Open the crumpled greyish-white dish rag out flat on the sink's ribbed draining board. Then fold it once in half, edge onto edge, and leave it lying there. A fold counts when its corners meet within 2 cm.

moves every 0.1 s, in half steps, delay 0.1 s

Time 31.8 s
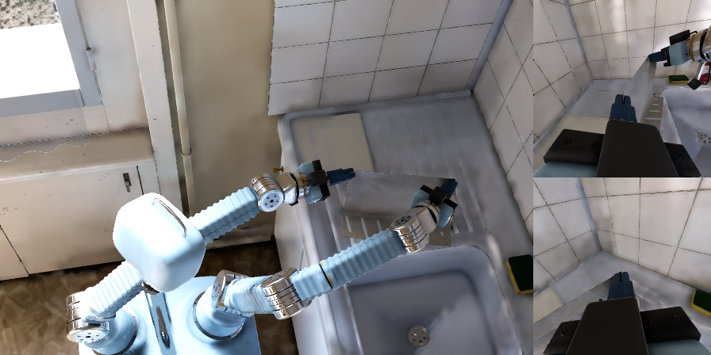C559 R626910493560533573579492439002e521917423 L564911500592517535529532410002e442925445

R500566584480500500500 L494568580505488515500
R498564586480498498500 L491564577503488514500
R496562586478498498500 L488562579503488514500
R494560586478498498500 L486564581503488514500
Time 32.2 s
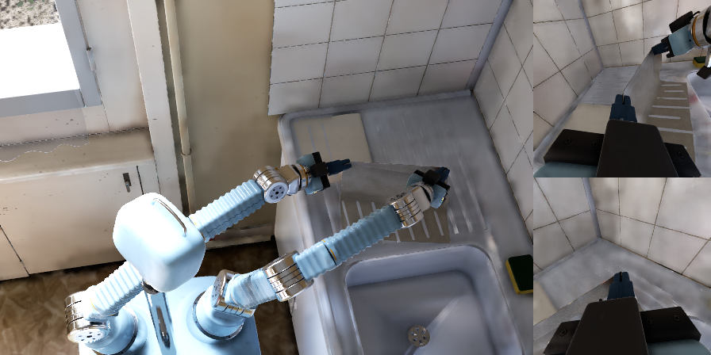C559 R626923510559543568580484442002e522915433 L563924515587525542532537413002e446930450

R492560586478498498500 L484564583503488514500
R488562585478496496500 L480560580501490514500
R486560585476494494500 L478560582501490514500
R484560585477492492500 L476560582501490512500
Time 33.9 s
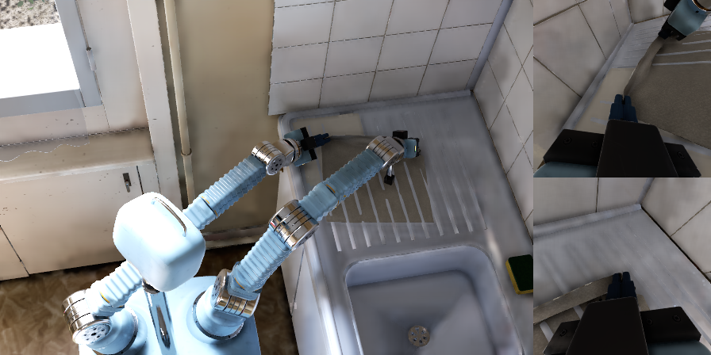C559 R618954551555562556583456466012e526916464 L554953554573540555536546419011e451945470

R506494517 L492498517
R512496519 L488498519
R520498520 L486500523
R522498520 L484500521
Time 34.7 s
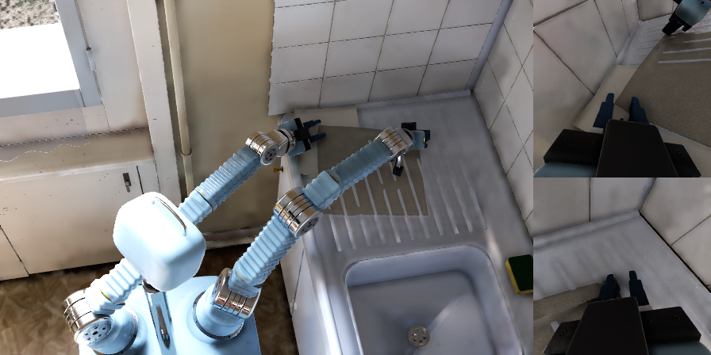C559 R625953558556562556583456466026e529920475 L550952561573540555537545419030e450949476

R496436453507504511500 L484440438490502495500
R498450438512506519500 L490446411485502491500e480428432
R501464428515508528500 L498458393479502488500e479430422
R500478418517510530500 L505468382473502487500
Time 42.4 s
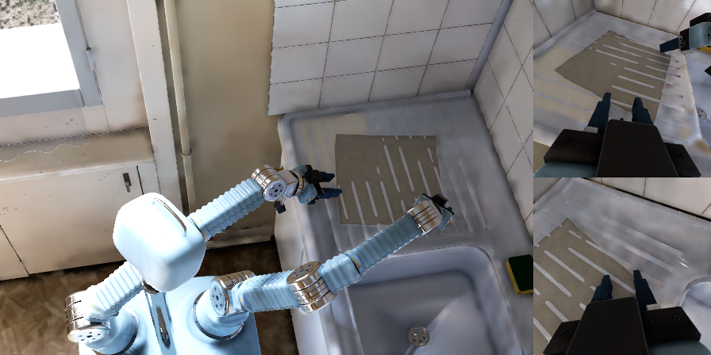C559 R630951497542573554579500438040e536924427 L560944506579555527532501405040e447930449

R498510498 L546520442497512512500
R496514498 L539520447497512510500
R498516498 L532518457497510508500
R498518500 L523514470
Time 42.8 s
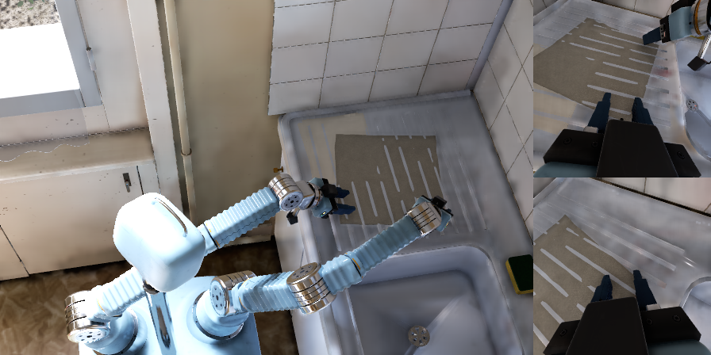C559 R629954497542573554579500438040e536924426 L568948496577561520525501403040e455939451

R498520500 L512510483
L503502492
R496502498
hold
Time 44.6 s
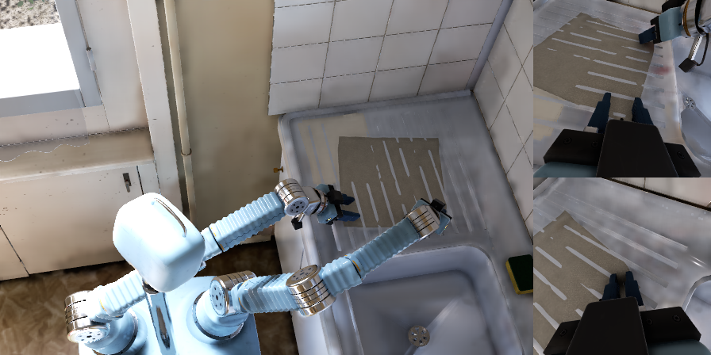C559 R630957497542573554578500438010e536924425 L570950494576562519524501403040e456941451

R496502502500500500495
hold
hold
hold
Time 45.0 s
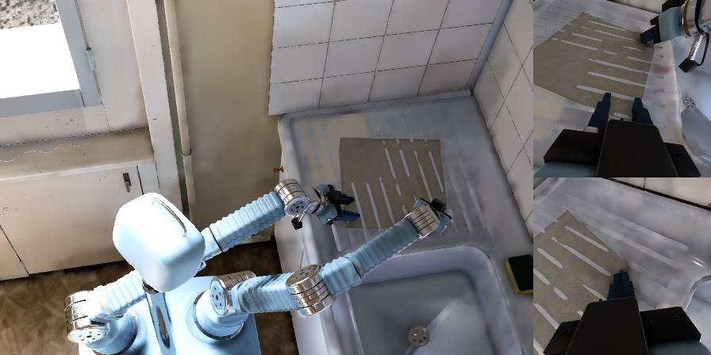C559 R630957497543573554578500438002e536924425 L570950494576562519524501403040e456941451

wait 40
R498500500
hold
hold
hold
hold
R498498500
R498492500
R498490500
hold
hold
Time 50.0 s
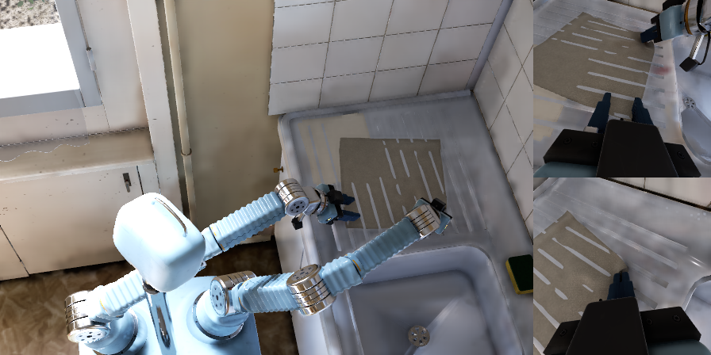C559 R630956497542573554578500438002e536924425 L570950494576562519524501403040e456941451

hold
L498512498
L498526498498500500500
L498532496
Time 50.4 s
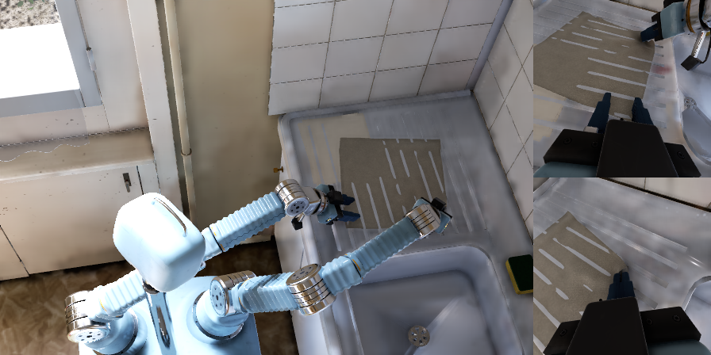C559 R630956497542573554578500438002e536924425 L570952494576562519524500403040e456940451

L498526498
L498516498
hold
hold
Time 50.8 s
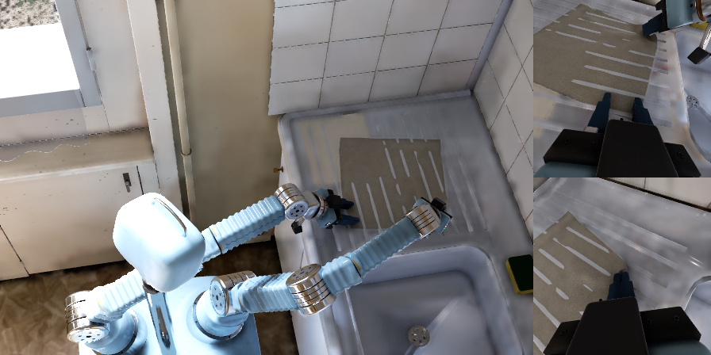C559 R629956497542573554578500438002e536924425 L570956494577561519524500403040e455938449

hold
L498504500500500502490
L498504500500500502490
L498504500500500502490
L498504500500500500490
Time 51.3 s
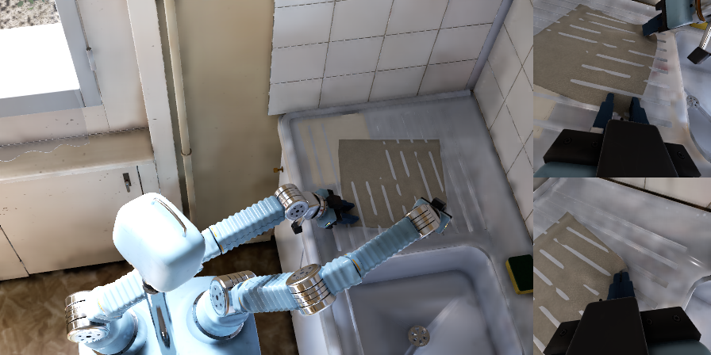C559 R629956497542573554578500438002e536924425 L570956494577561519524500403030e455938449

L498504500500500500490
L498504500500500502490
L498504500500500502494
L498504500500500502495
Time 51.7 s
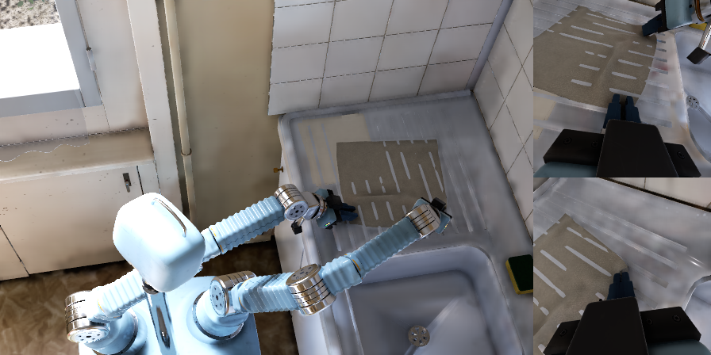C559 R629956497542573554578500438002e536924425 L570956494577561519524500403011e455938449

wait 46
L498502500
hold
L498500500
L498494500
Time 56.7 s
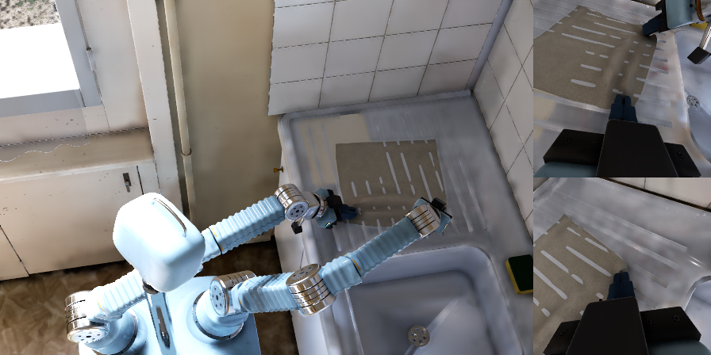C559 R630956497542573554578500438002e536924425 L570956494577561519524500403003e455938449

L498492500
L498492500
hold
hold
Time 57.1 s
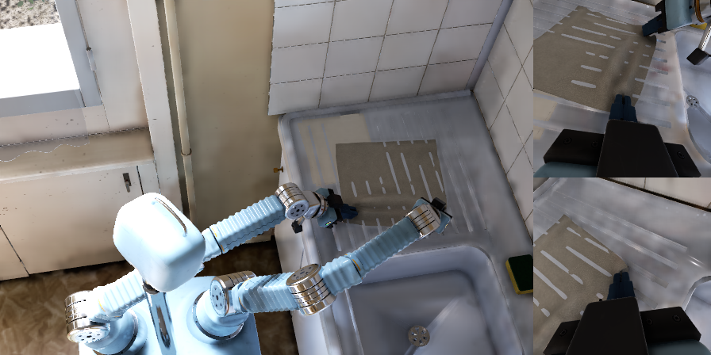C559 R630956497542573554578500438002e536924425 L571955494576562519524500403003e455939449

hold
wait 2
Le495500516
Le492498523
Le492498525
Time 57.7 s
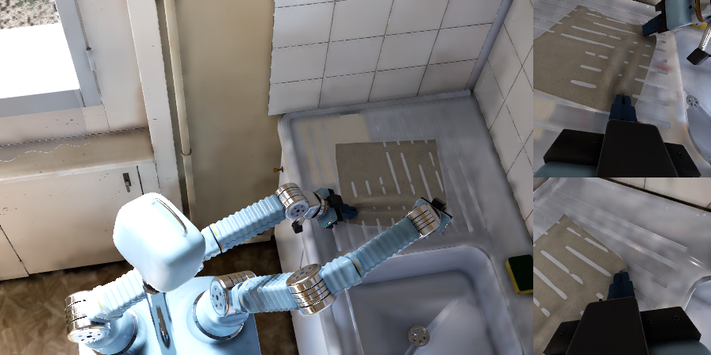C559 R630956497542573554578500438002e536924425 L571955494576562519524500403003e454938452

Le494502522
R498494498 L498496498e492504521
R496480496504500500500 L496482496507500495500e487490511
R497462494508500501500 L497464494515500489500
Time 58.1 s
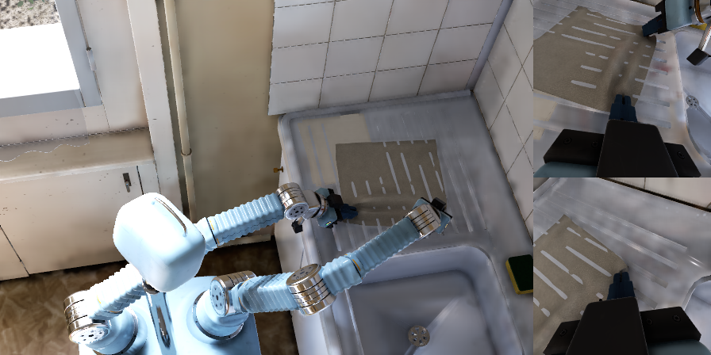C559 R630955497542573554578500438002e536924425 L571955494577561519524500403003e453938455

R495444489512502499500 L497444492522500484500
R493430487516502500500 L497430490528500483495
R494420481518502500500 L493420485530500481500
R492414477520502500500 L492414481532500479500
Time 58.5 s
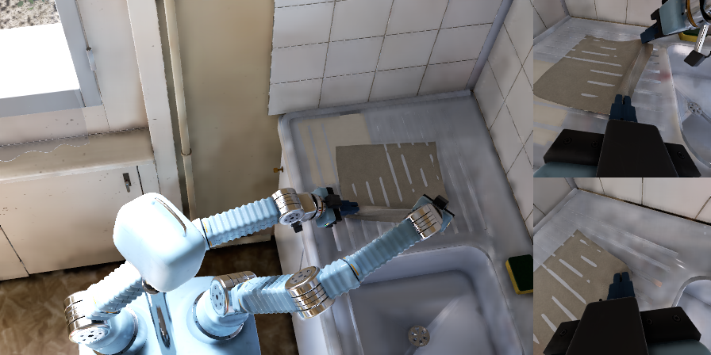C559 R629943494543567560578507437002e535925423 L570942492583548529525515404002e447930450

R490412475522502500500 L490412479534500481500
R491410471524504500500 L490412481534498485500
R491410467526504500500 L488410479533498487500
R489408467524506498500 L488410479532498485500
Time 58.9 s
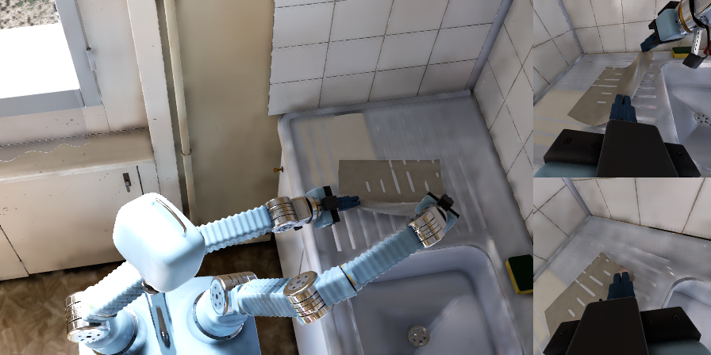C559 R627928490544559568576515437002e535925421 L569928488587533537527531409002e443926444

R487408469524506498500 L486408479530500485500e486486477
R485406470522506498500 L484408478528500485500e485488487
R485408472522504498500 L484408480526500484500e484488495
R484408474522504498500 L482410482522500484500e488490495
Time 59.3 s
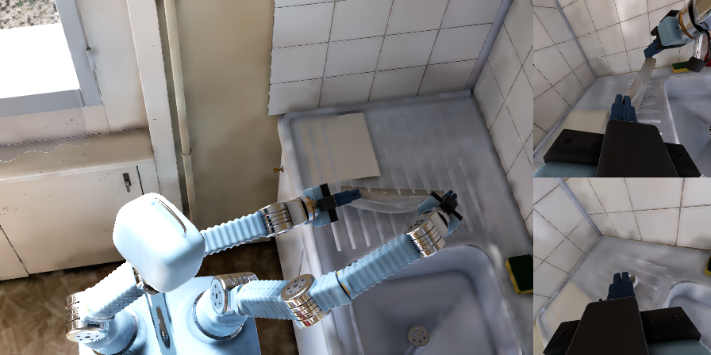C559 R625910483547547575574525437002e533925419 L566910484589516542531545416002e440923439

R484410476522504498500 L481408484520500484500e490492497
R482414478520504498500 L481414486520502484500e494496497
R484426480518504498500 L485428491515502485500e498498498
R487442485514504499500 L487444491513500489500e500500498
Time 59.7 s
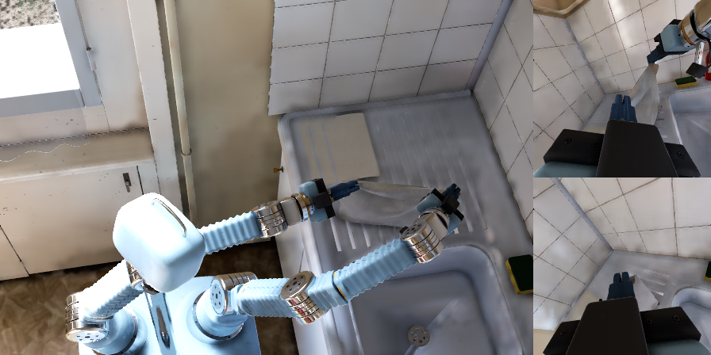C559 R622892478550535579573533440002e533924421 L563892481591500542536553423002e437921438

R493466491 L490466495
R496486498 L494484497502500496500
hold
R498496500
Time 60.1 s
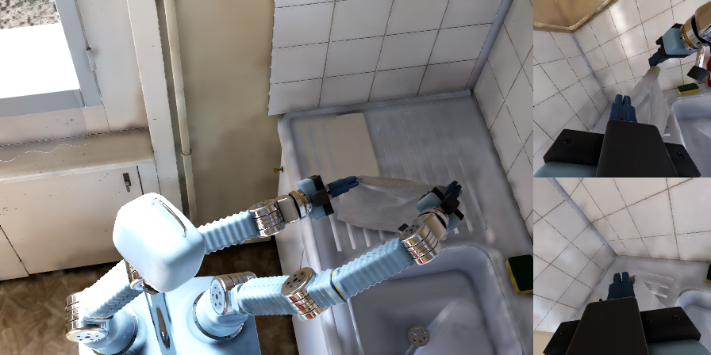C559 R621888477551532580572536440002e534924422 L562888481590496543538554425002e437921438

L498498500
hold
hold
hold
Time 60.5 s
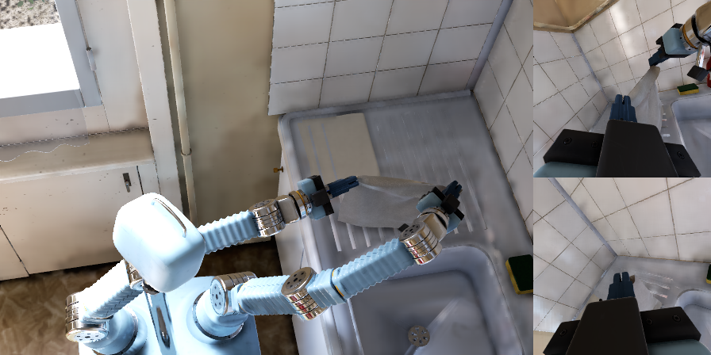C559 R621888477551532580572536440002e534924422 L562888481590496542538554425002e437921438

hold
hold
hold
hold
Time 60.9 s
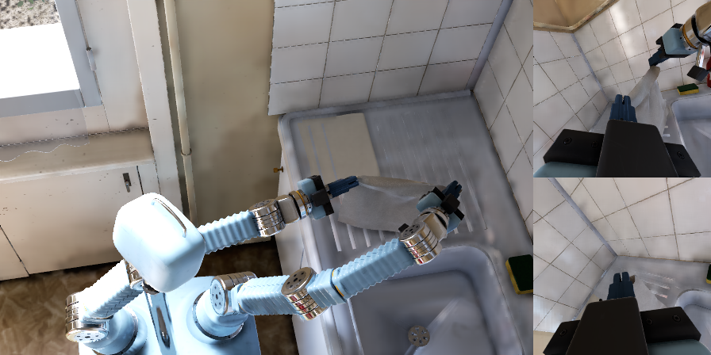C559 R621888477551532580572536440002e534924422 L562888481590496542538554425002e437921438

hold
hold
hold
hold
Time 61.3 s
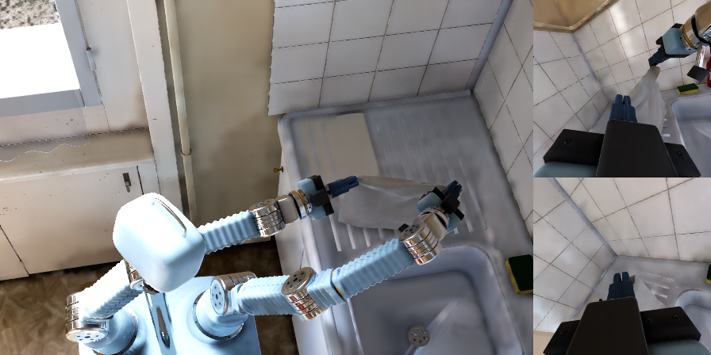C559 R621888477551532580572536440002e534924422 L562888481590496542538554425002e437921438

hold
hold
hold
hold
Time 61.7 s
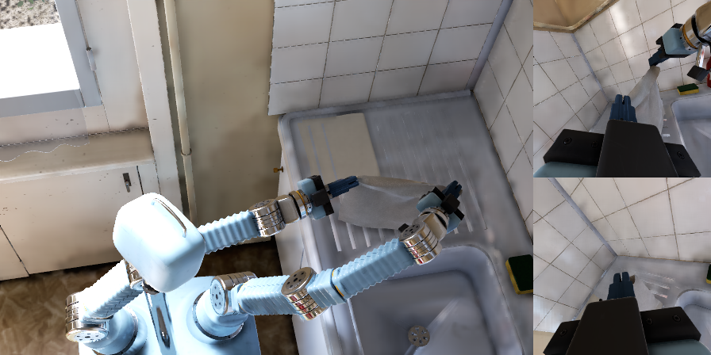C559 R621888477551532580572536440002e534924422 L562888481590496542538554425002e437921438

hold
hold
hold
hold
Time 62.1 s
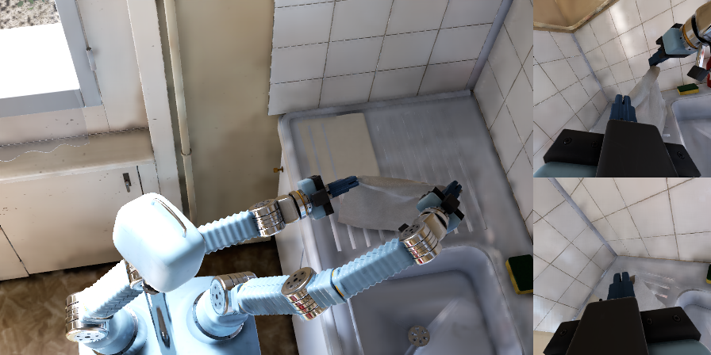C559 R621888477551532580572536440002e534924422 L562888481590496542538554425002e437921438

hold
hold
hold
hold
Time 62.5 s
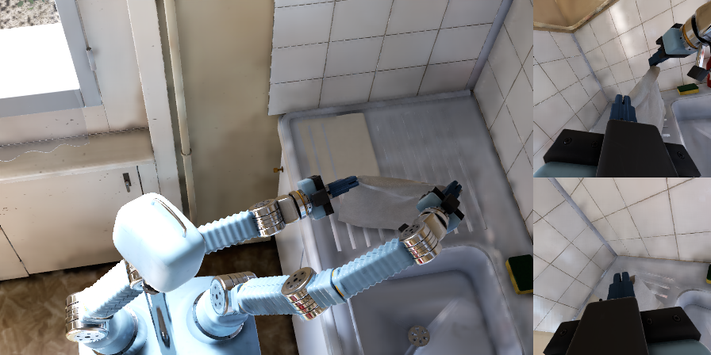C559 R621888477551532580572536440002e534924422 L562888481590496542538554425002e437921438

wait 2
R502510522500498500500 L503510514500496504500
R506524547498494500500 L507524533499492508500
R509538569496490500500 L511540549497490510500
R509544575494490499500 L509546557495490510500
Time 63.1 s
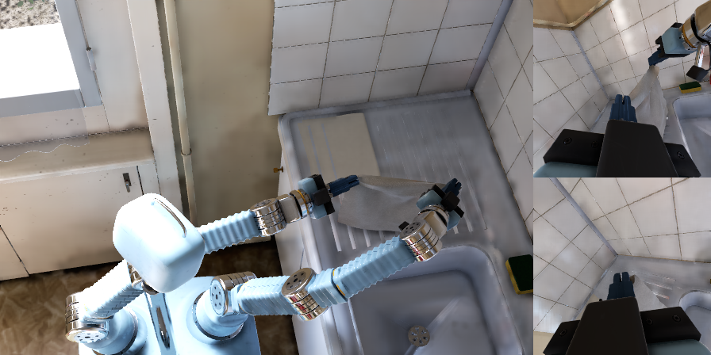C559 R622890481549532581573535441002e534924422 L563890483590498545538555425002e438922439

R507548577494492499500 L506550561495492510500
R503550575492494499500 L504552561493494509500
R499552574490494499500 L502552564493494509500
R497552576490494499500 L500552566493496507500
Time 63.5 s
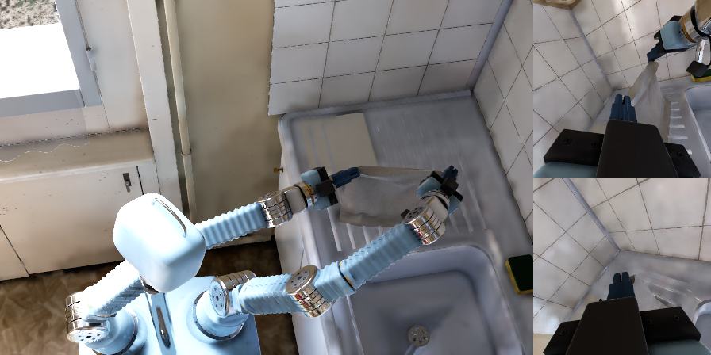C559 R624900496545536582576533444002e536925424 L565900495587506549539555426002e442925444

R495546578490496499500 L497546572495496508500
R494538582490498499500 L493542574497496508500
R490536583490498499500 L491538575497496506500
R490540579490498501500 L491540573497498506500
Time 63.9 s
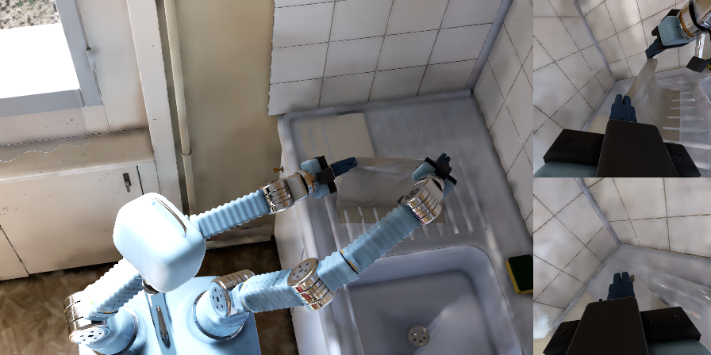C559 R624910512542541581578528444002e537924430 L565910509585512552538554425002e444928452

R494556560486498501500 L496556560493498509500
R496572540482500498500 L498572540487500513500
R501584514480500498500 L503584514479502514500
R501586494480500500500 L503586494475504514500
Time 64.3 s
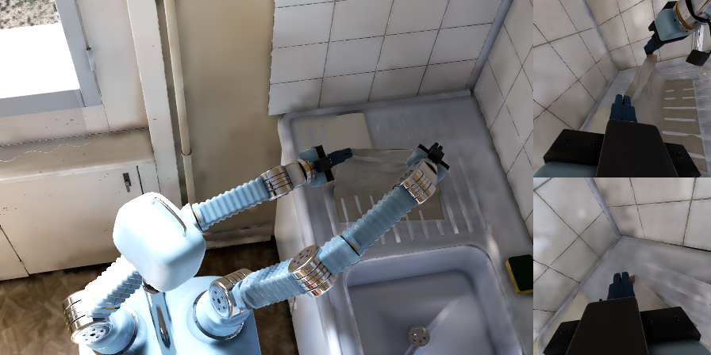C559 R623924525542550576579522442002e537922436 L565923521583522551535551421002e445933461

R503578470478500500500 L503580472471504513500
R502568454476500500500 L502566456467504513500
R501552448476500500500 L501552448463504509500
R501546448478500500500 L503546450463504509500
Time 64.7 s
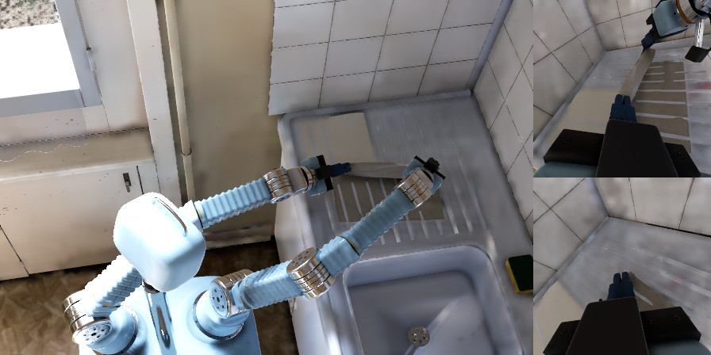C559 R624939520542560568579513440002e536922434 L566938516582538543529536412002e444933462

R500534458482500500500 L502534458469504505500
R499524468488500499500 L501522468478504504500
R498512482492500499500 L498512482486502501500
hold
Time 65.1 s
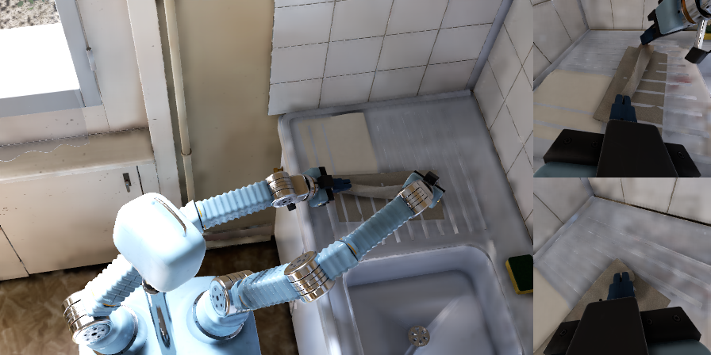C559 R624946513542567561579506439002e535921432 L566945509581548532526520405002e444933463

hold
L498496498
hold
L498496498
hold
L498494498
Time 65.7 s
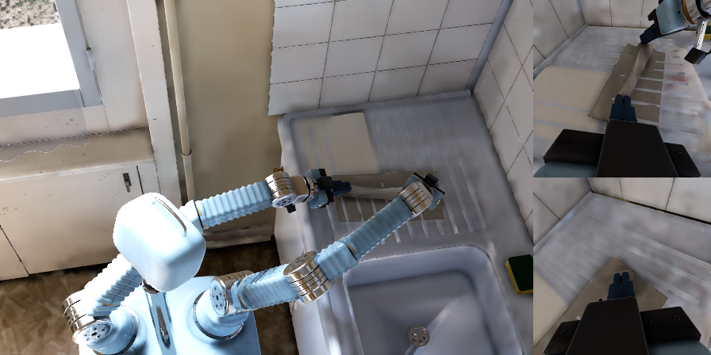C559 R624946512542568560579505439002e535921432 L566946508581549532526518405002e444933463

hold
hold
L498498498
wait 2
R498502496489500493500 L498500498488498499500
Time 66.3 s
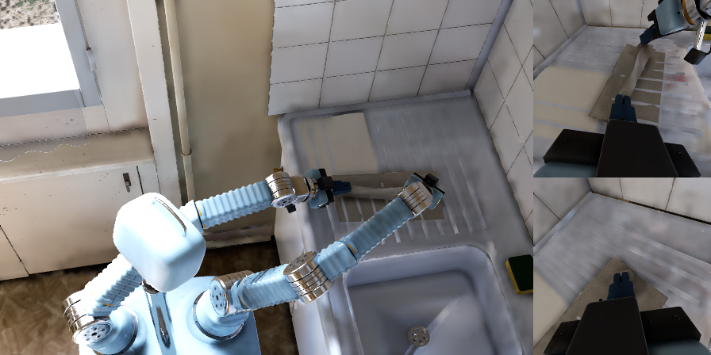C559 R624946512542568560579505439002e535921432 L566946508581549532526518405002e444933463

R498508496477500486500 L498506498478494498500
R498514498470500481500 L496510502470490497500
R498514496470500479500 L496510502468490495500
R498514496470500479500 L496510500468490495500
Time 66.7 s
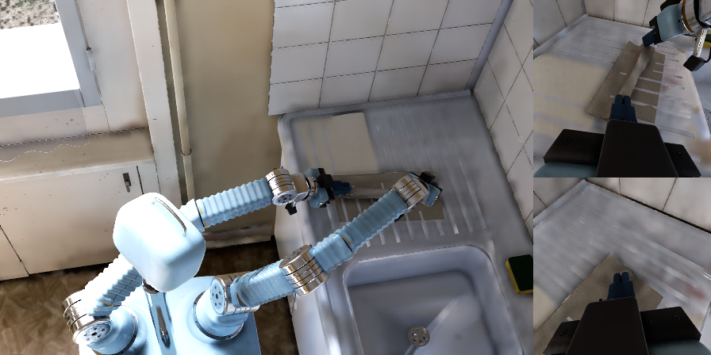C559 R624949512549572550579489439002e532919435 L566947508581552528531504405002e445935464

R496512496470500481500 L496508500470490495500
R494514501475500486500 L494514503474490498500
R491516507485500491500 L493518509480492500500
R489512511502500502500 L493520509492498503500
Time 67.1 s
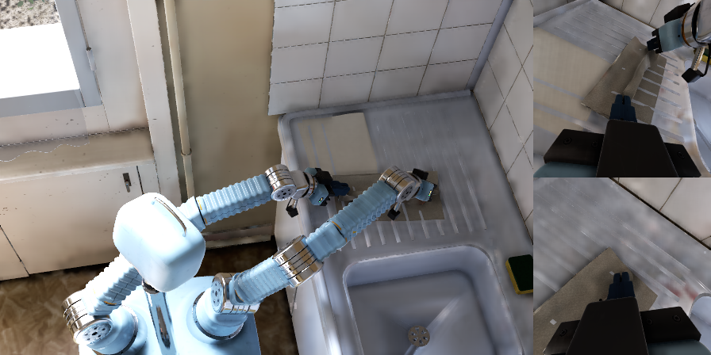C559 R624952512558573536576468444002e528916441 L565951510580555523537484409002e446937467

R487510513515500511500 L493516509502504504500
R487506515522500520500 L493512509509506507500
R487504513522500520500e519512488 L495508508512508505500
R491502509515498513500 L498506504508506505500
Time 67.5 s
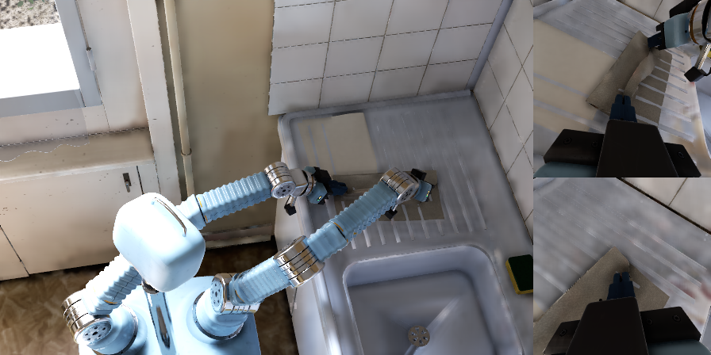C559 R622954515551574543578480441003e529916440 L565954512579557522535487407002e446938468

hold
R496500500502500502500
hold
hold
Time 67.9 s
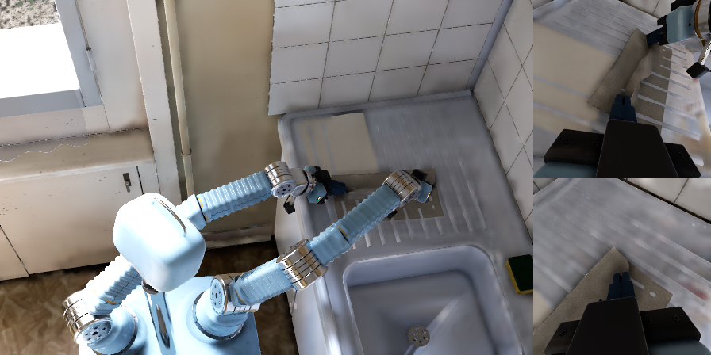C559 R621954516548574547579486440003e531918438 L564954512579558522534490406002e446939469

hold
R498498498489500491500 L496494498490494495500
R497494494480500482500 L494490495479488492500
R495492491472500477500 L492488495469484489500
R497488488472500475500 L493486493467484491500
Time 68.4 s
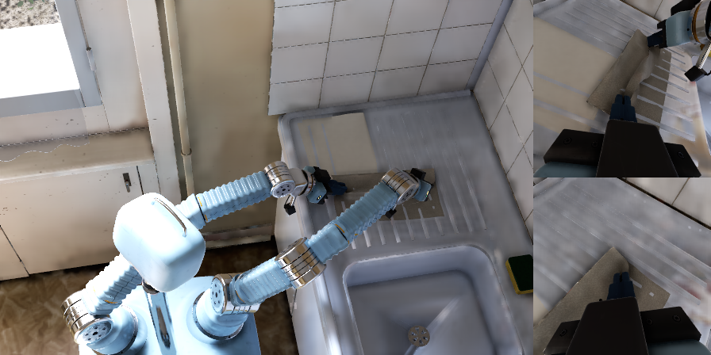C559 R621954515552574542578478441002e529917439 L564954512579557521537483408002e446938469

R498490480472500475500 L491488485467484491500
R499492468474500475500 L492492475471486493500
R499496464 L495496467482492496500
R501500466496500498500 L497500468496500502500
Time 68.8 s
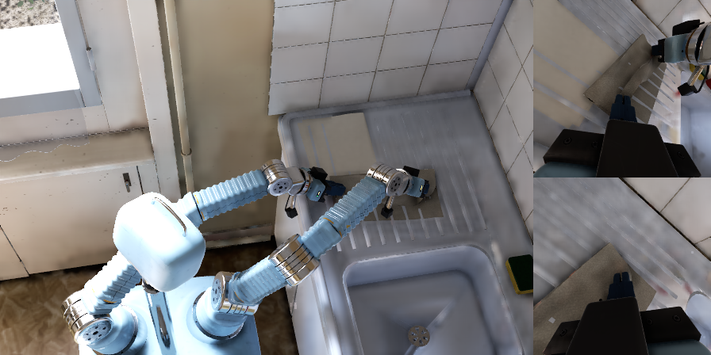C559 R621953512564571529573455448002e525915440 L563952510581556517544461419002e443936469

R502502476511500511500 L498504476512510505500
R501502486520500518500 L500504484523516508500
R499500494528500523500 L501504488529518509500
R498500496530500525500 L501504492531520509500
